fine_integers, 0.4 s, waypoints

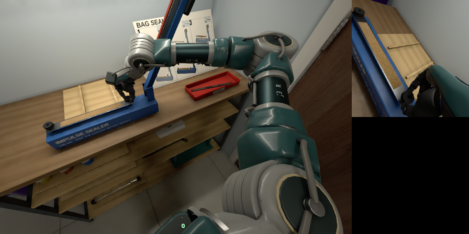R 550 -159 99, 0 0 -100, 94 35 0, 10, tips 15 30 124, 15 66 125, 7 44 70, -10 40 62, -21 40 56. Base. Camera 114 -52 472, 51 -40 -77, -62 -79 0
54985,-15929,9916,-17964,-25748,-54,993,1498,2976,12392,1539,6587,12493,664,4351,6960,-993,4040,6156,-2088,3960,5569,0,0,0

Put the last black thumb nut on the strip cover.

54912,-15839,9868,-26691,-16435,29,0,1627,4383,11975,1729,5178,12059,667,4353,6517,-986,4146,5722,-2088,3980,5330,1,-9,-2
